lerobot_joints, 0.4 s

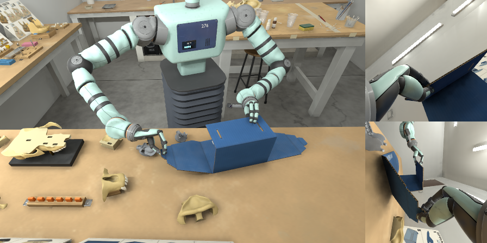R joints 43 76 -68 94 30 38 -13, 531 -263 104, 77 36 -52, 4 80 60, 0, tips 14 25 104, 17 35 103, 4 35 103. L joints 34 40 -61 107 -59 -58 139, 519 64 140, 86 -42 -30, -33 0 -94, 0, tips 17 -36 102, 16 -47 104, 4 -49 106. Torso joints 306. Base. Camera 993 -299 655, -72 16 -67, 26 96 -4
{"right_j1.pos": 42.9, "right_j2.pos": 75.6, "right_j3.pos": -68.0, "right_j4.pos": 94.3, "right_j5.pos": 29.6, "right_j6.pos": 37.6, "right_j7.pos": -13.3, "right_grip.pos": 0, "right_thumb_x.pos": 13.7, "right_thumb_y.pos": 25.4, "right_thumb_z.pos": 103.8, "right_index_x.pos": 17.4, "right_index_y.pos": 35.4, "right_index_z.pos": 103.0, "right_middle_x.pos": 3.9, "right_middle_y.pos": 34.7, "right_middle_z.pos": 103.1, "left_j1.pos": 34.3, "left_j2.pos": 40.3, "left_j3.pos": -60.6, "left_j4.pos": 106.6, "left_j5.pos": -59.3, "left_j6.pos": -58.2, "left_j7.pos": 138.6, "left_grip.pos": 0, "left_thumb_x.pos": 16.7, "left_thumb_y.pos": -35.5, "left_thumb_z.pos": 102.5, "left_index_x.pos": 15.9, "left_index_y.pos": -46.5, "left_index_z.pos": 104.5, "left_middle_x.pos": 3.9, "left_middle_y.pos": -49.5, "left_middle_z.pos": 106.0, "t1.pos": 306.3, "forward.pos": 0.0, "left.pos": 0.0, "turn_left.pos": 0.0}

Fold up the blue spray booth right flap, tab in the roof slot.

{"right_j1.pos": 42.8, "right_j2.pos": 75.6, "right_j3.pos": -68.1, "right_j4.pos": 94.1, "right_j5.pos": 29.3, "right_j6.pos": 37.9, "right_j7.pos": -13.3, "right_grip.pos": 0, "right_thumb_x.pos": 16.0, "right_thumb_y.pos": 49.4, "right_thumb_z.pos": 94.0, "right_index_x.pos": 14.7, "right_index_y.pos": 19.4, "right_index_z.pos": 93.1, "right_middle_x.pos": 4.4, "right_middle_y.pos": 29.0, "right_middle_z.pos": 99.6, "left_j1.pos": 34.2, "left_j2.pos": 40.2, "left_j3.pos": -60.6, "left_j4.pos": 106.6, "left_j5.pos": -58.5, "left_j6.pos": -58.1, "left_j7.pos": 138.3, "left_grip.pos": 0, "left_thumb_x.pos": 22.2, "left_thumb_y.pos": -60.1, "left_thumb_z.pos": 88.2, "left_index_x.pos": 16.4, "left_index_y.pos": -34.9, "left_index_z.pos": 99.6, "left_middle_x.pos": 4.1, "left_middle_y.pos": -33.6, "left_middle_z.pos": 97.3, "t1.pos": 306.2, "forward.pos": 0.0, "left.pos": -0.1, "turn_left.pos": 0.0}
